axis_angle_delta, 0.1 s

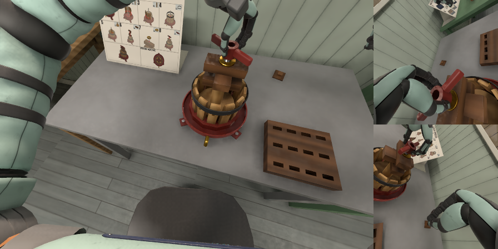R 444 -305 351, 8 -16 -98, 88 48 0, 0, tips 10 35 104, 16 40 105, 6 38 53. L 496 -76 301, 3 2 -100, -61 79 0, 25, tips 15 -18 104, 19 -55 105, 5 -56 105. Base. Camera 186 3 499, 46 5 -89, 7 -100 -2

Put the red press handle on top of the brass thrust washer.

right position: 0.0 0.0 0.0; gripper: 0.0; thumb: 0.4 1.3 -0.5; index: 0.1 -1.2 -0.6; middle: 0.0 0.0 0.0
left position: -0.1 0.1 -0.1; rotation: 0.01 0.01 -1.00 9.5; gripper: 1.0; thumb: -0.1 -2.1 -0.6; index: -0.2 1.2 -0.4; middle: 0.0 1.1 -0.5
base: 0.0 0.0 0.0
